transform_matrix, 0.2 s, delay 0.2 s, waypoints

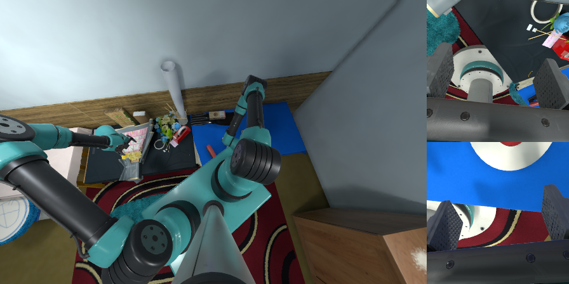R 176 -364 66, 0 0 -100, -18 -98 0, 94. L 593 216 299, 1 0 -100, 35 -94 1, 94. Camera 14 -34 1165, 29 -22 -93, -61 -79 0
right matrix: 0.984 -0.179 0.003 0.176 -0.179 -0.984 -0.001 -0.364 0.003 0.000 -1.000 0.066; gripper: 0.094
left matrix: 0.938 0.347 0.008 0.593 0.347 -0.938 -0.003 0.216 0.006 0.006 -1.000 0.299; gripper: 0.094

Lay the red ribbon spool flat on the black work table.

right matrix: 0.984 -0.179 0.003 0.183 -0.179 -0.984 -0.001 -0.369 0.003 0.000 -1.000 0.066
left matrix: 0.941 0.337 0.007 0.593 0.337 -0.941 0.000 0.216 0.007 0.003 -1.000 0.299
